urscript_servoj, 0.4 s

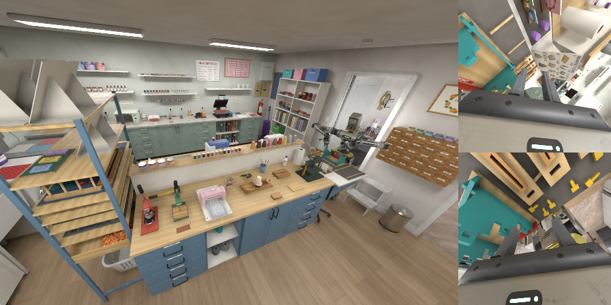R joints 106 56 -107 130 -69 76 -71, 284 -156 152, -23 18 -96, -64 -77 1, 67. L joints 114 52 -103 107 -64 47 -90, 485 90 289, 31 -64 -71, 51 -52 69, 30. Torso joints 475. Base. Camera 2803 784 1199, -50 -71 -49, -84 55 5
servoj([1.8511, 0.9826, -1.8727, 2.2718, -1.2093, 1.3226, -1.2435]) # right
rq_move(100) # right
servoj([1.9874, 0.8999, -1.8026, 1.8668, -1.1256, 0.8228, -1.5788]) # left
rq_move(186) # left
set_torso([0.475])
set_base([0.000, 0.000, 0.0000])

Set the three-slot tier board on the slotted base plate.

servoj([1.7416, 1.0268, -1.9192, 1.9699, -1.2792, 1.4666, -1.9589]) # right
servoj([1.9893, 0.8994, -1.8014, 1.8654, -1.1239, 0.8254, -1.5786]) # left
set_torso([0.474])
set_base([0.000, 0.000, -0.0002])
